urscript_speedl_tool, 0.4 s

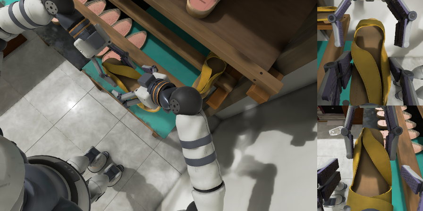R -48 504 209, -57 68 47, 64 0 77, 110. L -81 508 237, 61 61 -51, -64 -1 -77, 69. Camera 726, 7 96 26, 100 -7 0

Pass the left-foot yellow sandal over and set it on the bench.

speedl(in_tool([-0.001, -0.001, -0.048, -0.03, 0.00, 0.00]), a=5) # right
rq_move(21) # right
speedl(in_tool([-0.007, 0.002, 0.004, 0.02, 0.00, -0.01]), a=5) # left
rq_move(129) # left
